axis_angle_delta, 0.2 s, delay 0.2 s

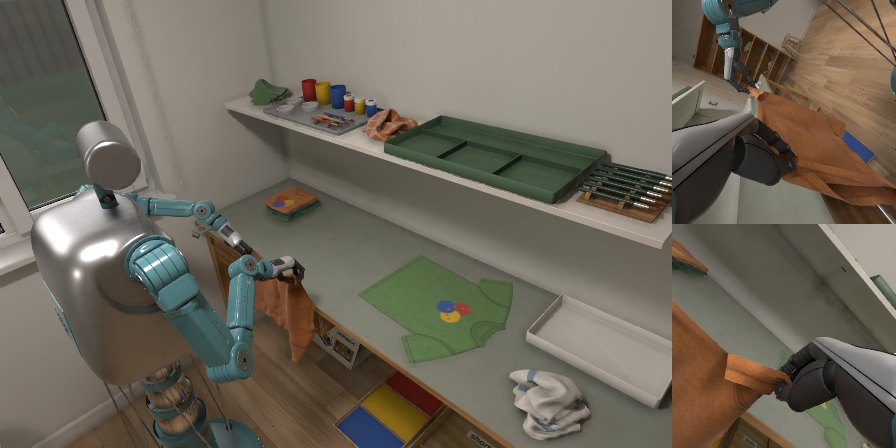R 453 -127 948, 34 -2 -94, 94 -6 34, 0, tips 13 46 121, 22 57 125, 3 57 124. L 457 184 906, 37 -6 -93, -1 100 -7, 0, tips 16 -44 123, 22 -56 126, 2 -49 123. Base. Camera -187 -1136 1875, 55 65 -52, 73 -68 -9

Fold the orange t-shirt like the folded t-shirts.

right position: 1.7 0.6 -1.1; rotation: -0.37 -0.60 0.71 0.7; thumb: 0.7 3.0 -1.8; index: -0.2 -2.6 -1.3; middle: 0.2 -1.2 -0.6
left position: 1.2 0.3 -0.7; thumb: 0.4 -3.5 -2.1; index: -0.3 2.9 -1.5; middle: 0.2 0.8 -0.4
